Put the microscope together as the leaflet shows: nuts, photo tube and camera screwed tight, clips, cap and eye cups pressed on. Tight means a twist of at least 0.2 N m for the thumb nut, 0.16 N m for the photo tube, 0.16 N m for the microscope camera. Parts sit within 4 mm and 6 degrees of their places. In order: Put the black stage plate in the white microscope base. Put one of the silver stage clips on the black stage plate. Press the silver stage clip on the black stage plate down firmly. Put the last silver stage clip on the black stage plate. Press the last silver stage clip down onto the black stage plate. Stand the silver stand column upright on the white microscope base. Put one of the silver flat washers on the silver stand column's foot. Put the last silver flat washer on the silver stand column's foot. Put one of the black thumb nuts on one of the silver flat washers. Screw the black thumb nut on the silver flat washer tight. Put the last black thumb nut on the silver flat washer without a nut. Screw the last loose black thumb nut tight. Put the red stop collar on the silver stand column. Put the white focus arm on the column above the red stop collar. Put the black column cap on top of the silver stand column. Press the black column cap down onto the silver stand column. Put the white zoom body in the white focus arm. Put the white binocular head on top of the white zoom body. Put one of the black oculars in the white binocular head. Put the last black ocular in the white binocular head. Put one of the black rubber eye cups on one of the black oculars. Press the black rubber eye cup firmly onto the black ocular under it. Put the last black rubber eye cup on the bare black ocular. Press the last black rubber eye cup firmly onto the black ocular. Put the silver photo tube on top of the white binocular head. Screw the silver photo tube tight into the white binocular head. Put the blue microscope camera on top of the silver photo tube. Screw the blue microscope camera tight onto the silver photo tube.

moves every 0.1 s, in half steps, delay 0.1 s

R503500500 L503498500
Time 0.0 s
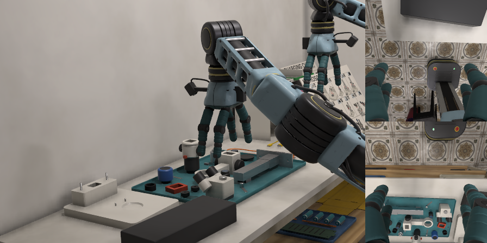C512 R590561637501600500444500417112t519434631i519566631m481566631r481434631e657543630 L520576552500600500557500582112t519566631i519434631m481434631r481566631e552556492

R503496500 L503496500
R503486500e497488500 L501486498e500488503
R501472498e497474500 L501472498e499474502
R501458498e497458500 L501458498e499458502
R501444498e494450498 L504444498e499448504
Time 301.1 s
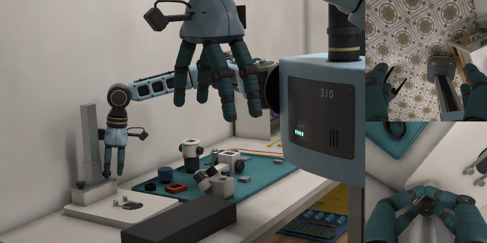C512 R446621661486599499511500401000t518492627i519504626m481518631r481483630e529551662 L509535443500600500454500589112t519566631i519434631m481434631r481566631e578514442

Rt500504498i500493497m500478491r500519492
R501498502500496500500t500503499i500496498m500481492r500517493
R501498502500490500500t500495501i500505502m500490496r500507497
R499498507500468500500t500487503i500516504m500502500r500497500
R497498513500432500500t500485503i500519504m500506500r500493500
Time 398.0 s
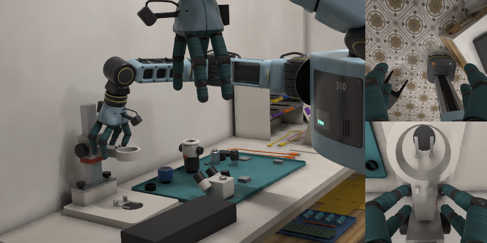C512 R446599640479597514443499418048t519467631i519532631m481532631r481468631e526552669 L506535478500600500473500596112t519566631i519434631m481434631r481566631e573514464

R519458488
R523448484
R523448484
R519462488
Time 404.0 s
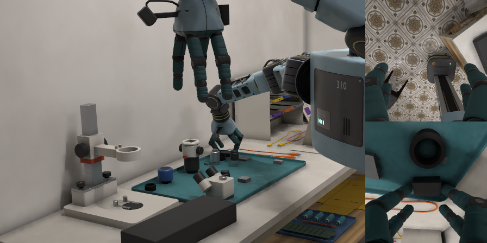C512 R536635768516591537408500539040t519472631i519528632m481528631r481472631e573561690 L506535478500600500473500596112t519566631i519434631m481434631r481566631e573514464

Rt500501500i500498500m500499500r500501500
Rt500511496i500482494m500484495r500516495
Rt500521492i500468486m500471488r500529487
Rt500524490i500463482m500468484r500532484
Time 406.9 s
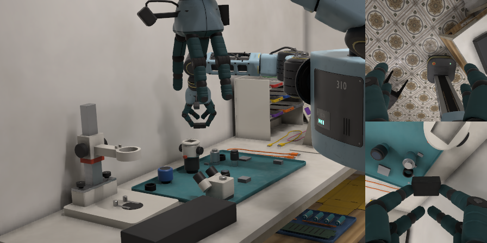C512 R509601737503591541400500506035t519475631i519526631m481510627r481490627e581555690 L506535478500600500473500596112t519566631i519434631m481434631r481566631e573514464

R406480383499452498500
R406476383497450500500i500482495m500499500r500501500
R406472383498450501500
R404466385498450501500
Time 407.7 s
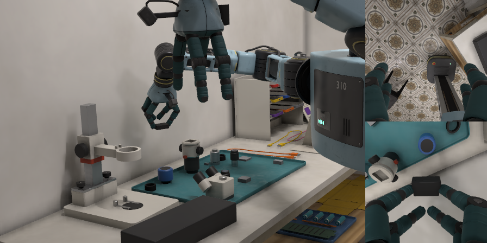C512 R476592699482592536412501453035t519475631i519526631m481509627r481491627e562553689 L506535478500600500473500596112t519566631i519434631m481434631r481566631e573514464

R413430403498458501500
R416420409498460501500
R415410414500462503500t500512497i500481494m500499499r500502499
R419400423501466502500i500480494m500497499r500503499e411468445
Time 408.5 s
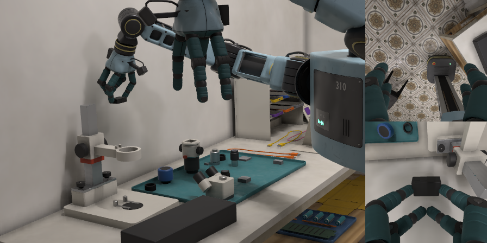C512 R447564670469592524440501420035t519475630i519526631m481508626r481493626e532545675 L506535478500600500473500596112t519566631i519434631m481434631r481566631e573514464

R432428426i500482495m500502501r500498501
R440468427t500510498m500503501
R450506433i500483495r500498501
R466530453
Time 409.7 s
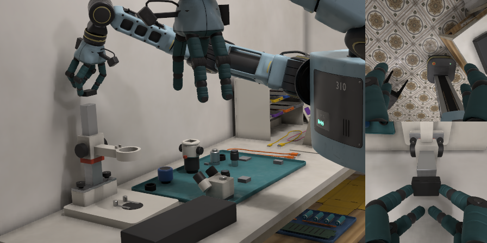C512 R431557652468592524443501418035t519475631i519526631m481511627r481490627e517539655 L506535478500600500473500596112t519566631i519434631m481434631r481566631e573514464

R497524502500498503500
R498524501
R502516499
R502508499498500501500
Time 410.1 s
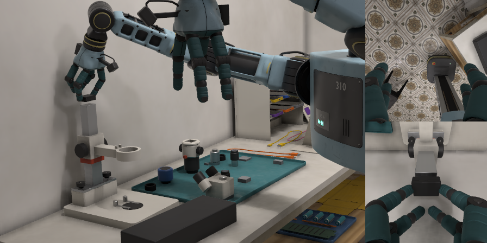C512 R430561653467591523444500417035t519475631i519526631m481511627r481490627e517541656 L506535478500600500473500596112t519566631i519434631m481434631r481566631e573514464

hold
hold
R504498499
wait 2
R506498498
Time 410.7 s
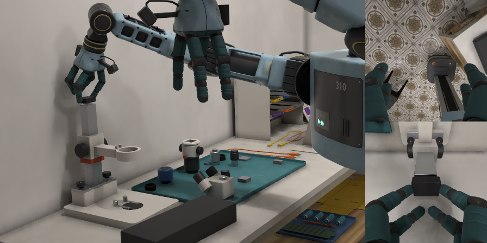C512 R430562653466591522444500417035t519475631i519526631m481511627r481490627e518541657 L506535478500600500473500596112t519566631i519434631m481434631r481566631e573514464

R509496498502502499500
hold
hold
hold
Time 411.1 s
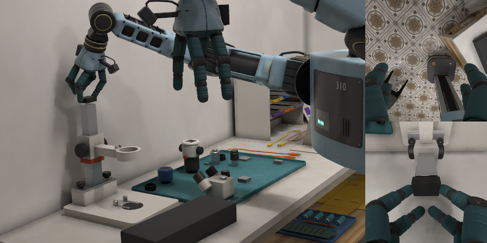C512 R430561652467592523443500418035t519475631i519526631m481511627r481490627e518541657 L506535478500600500473500596112t519566631i519434631m481434631r481566631e573514464

hold
R502502499
R502506499
R502508499
R504510499
R504510499
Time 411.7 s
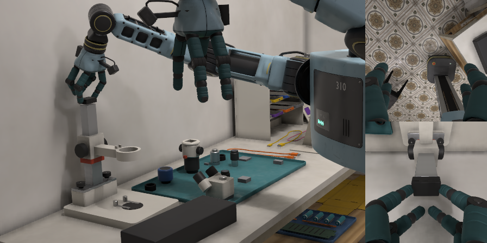C512 R430562652467592523443501418035t519475631i519526631m481511627r481490627e518542657 L506535478500600500473500596112t519566631i519434631m481434631r481566631e573514464

R506510501
hold
R503502500
hold
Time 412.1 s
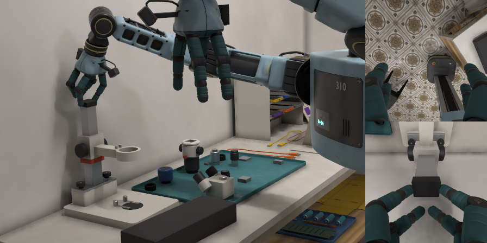C512 R430564652467592523443500418035t519475631i519526631m481511627r481490627e518543658 L506535478500600500473500596112t519566631i519434631m481434631r481566631e573514464

hold
hold
R503486500
R503474500
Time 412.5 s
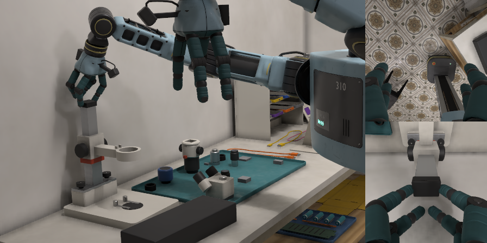C512 R430564653467592523443500418035t519475631i519526631m481511627r481490627e518543658 L506535478500600500473500596112t519566631i519434631m481434631r481566631e573514464

R503474500
hold
R504494499500498500500
hold
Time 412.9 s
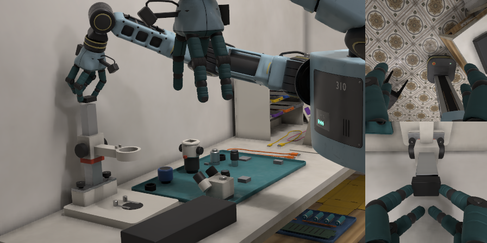C512 R430561653467592523443500418035t519475631i519526631m481511627r481490627e517541657 L506535478500600500473500596112t519566631i519434631m481434631r481566631e573514464

hold
hold
R503500498
R502502496498502501500
hold
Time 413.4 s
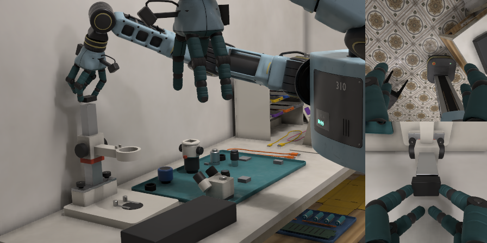C512 R430561653467592523444500417035t519475631i519526631m481511627r481490627e518541657 L506535478500600500473500596112t519566631i519434631m481434631r481566631e573514464

hold
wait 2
R503500498
R503504498
R504508499
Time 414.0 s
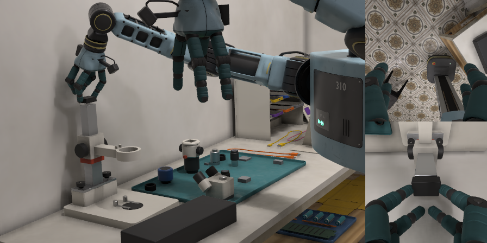C512 R430562652467592522443500418035t519475631i519526631m481511627r481490627e518541657 L506535478500600500473500596112t519566631i519434631m481434631r481566631e573514464

R503510500
R503512500
R503510500
R504508499
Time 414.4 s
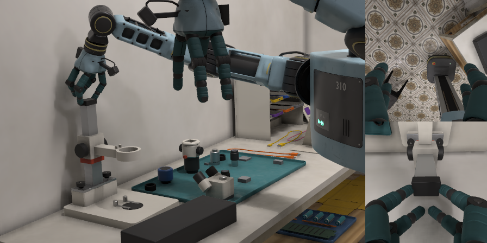C512 R430563652467592522443500418035t519475631i519526631m481511627r481490627e518542657 L506535478500600500473500596112t519566631i519434631m481434631r481566631e573514464

hold
R502504499502498499500
R502500499
hold
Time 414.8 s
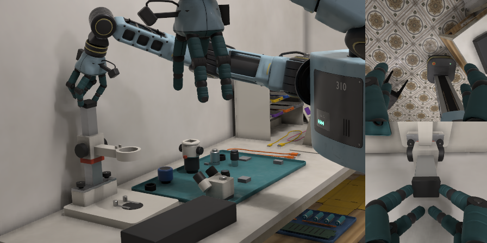C512 R430565652467592522443500418035t518475631i519526631m481511627r481490627e518543658 L506535478500600500473500596112t519566631i519434631m481434631r481566631e573514464

hold
R503484500
R503472500
R503472498
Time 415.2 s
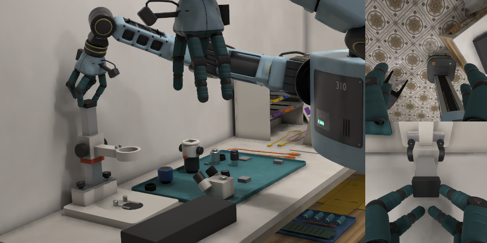C512 R430564652467592523444500417035t519475631i519526631m481511627r481490627e518543658 L506535478500600500473500596112t519566631i519434631m481434631r481566631e573514464

R503482498
hold
hold
hold
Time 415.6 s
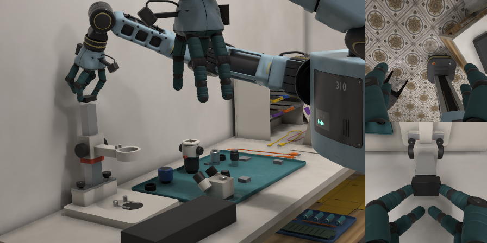C512 R430561652467592523444500417035t519475631i519526631m481511627r481490627e517541656 L506535478500600500473500596112t519566631i519434631m481434631r481566631e573514464

R500500503490502487500
R495500507483500475500
R495502504481500472500
R500502500486500478500
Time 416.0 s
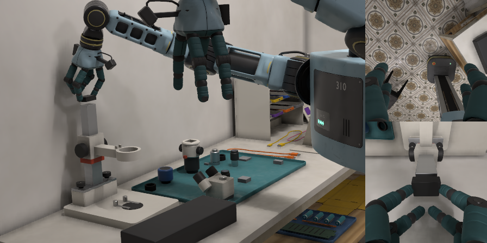C512 R429561653475595517444500417035t519475631i519526631m481511627r481490627e515539652 L506535479500600500473500596112t519566631i519434631m481434631r481566631e573514464

R504502499
hold
R506498501500500500500
hold
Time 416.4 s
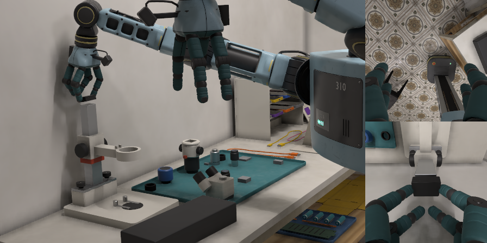C512 R429562653482598512444500417035t519475631i519526631m481511627r481490627e512534639 L506535478500600500473500596112t519566631i519434631m481434631r481566631e573514464

hold
hold
R506506498502500503500
R508512497505500506500
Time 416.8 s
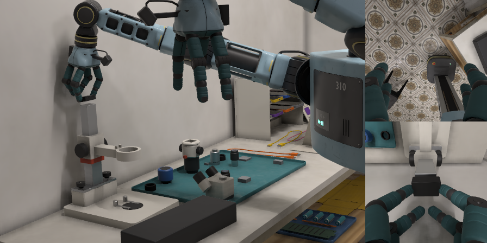C512 R429562653482598512444500417035t519475631i519526631m481511627r481490627e512533638 L506535478500600500473500596112t519566631i519434631m481434631r481566631e573514464

R509516498
R509516498
R506512498
R506510498
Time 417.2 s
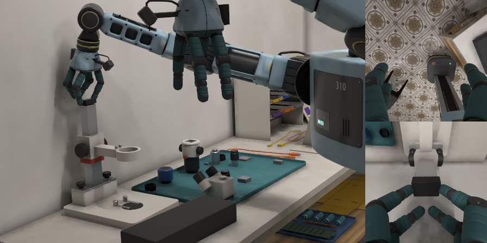C512 R429564653479597514444500417035t519475631i519526631m481511627r481490627e513538646 L506535479500600500473500596112t519566631i519434631m481434631r481566631e573514464

hold
R504502499
hold
R504500499
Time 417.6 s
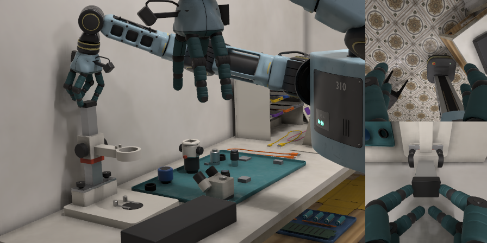C512 R430565653479597514444500417035t519475631i519526631m481511627r481490627e513539648 L506535478500600500473500596112t519566631i519434631m481434631r481566631e573514464

hold
hold
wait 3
R506498498
hold
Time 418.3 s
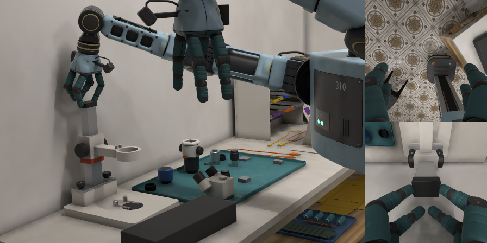C512 R430566653479597514444500417035t519475631i519526631m481511627r481490627e513539648 L506535478500600500473500596112t519566631i519434631m481434631r481566631e573514464

hold
hold
Rt500508498i500488497
Rt500503499i500496499
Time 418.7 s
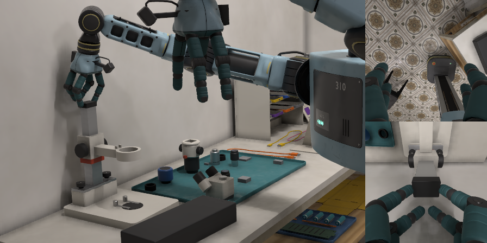C512 R430566653479597514444500417035t518475631i519526631m481511627r481490627e514539648 L506535478500600500473500596112t519566631i519434631m481434631r481566631e573514464

Rt500499500i500501500m500501500r500499500
Rt500497500i500503500m500503500r500497500
Rt500495500i500505500m500506501r500494501
Rt500489500i500511500m500518503r500481503
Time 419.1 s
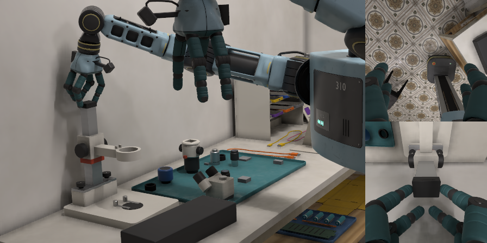C512 R430565653479597514444500417040t518472631i519529631m481512627r481489627e514539648 L506535478500600500473500596112t519566631i519434631m481434631r481566631e573514464

Rt500493500i500507500m500519503r500480503
Rt500497500i500503500m500516503r500483503
Ri500499500
Rm500505501r500495501
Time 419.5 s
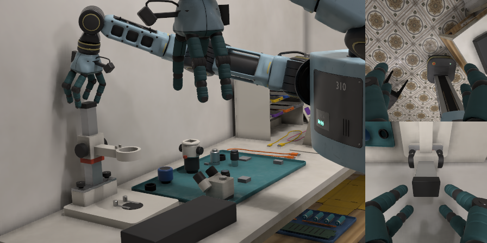C512 R430565653479597514444500417055t518465631i519536631m481530630r481469630e514539648 L506535478500600500473500596112t519566631i519434631m481434631r481566631e573514464

R504498499501500502500
R506488498505500509500m500502500r500498500
R506480498510502515500e517502535
R508474497513502520500
